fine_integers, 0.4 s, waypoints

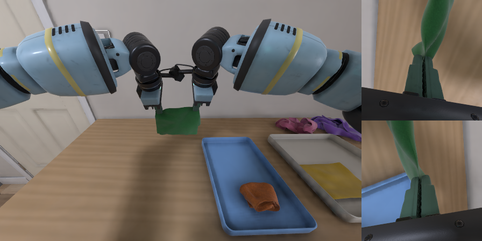R 657 -56 981, 44 6 -90, 90 2 44, 2. L 654 81 971, 44 -5 -90, -90 -1 -44, 2. Base. Head 0 32. Camera 249 1 1176, 85 0 -53, 0 -100 0
65679,-5609,98076,19588,20175,5152,246,65389,8113,97073,-19900,19860,-5090,219,0,0,0,1,5590

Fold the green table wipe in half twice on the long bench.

65698,-5674,98066,19591,20175,5161,65,65402,8049,97069,-19898,19860,-5080,25,-177,4176,16,0,5594
